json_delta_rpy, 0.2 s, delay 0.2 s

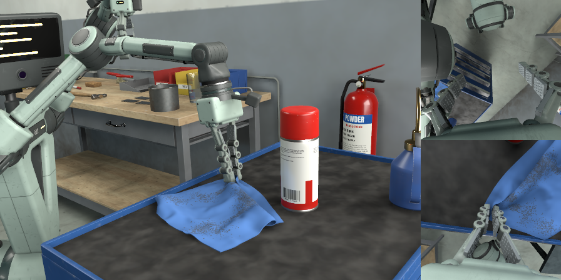R 639 -360 21, 12 -13 -98, -73 -68 0, 8. L 406 -36 245, 0 0 -100, 0 100 0, 116. Camera 576 -1196 331, 3 96 -27, 100 -4 -6

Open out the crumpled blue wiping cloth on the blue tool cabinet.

{"right": {"position": {"x": 0.2, "y": 0.5, "z": -0.1}, "grip": 0.36}}
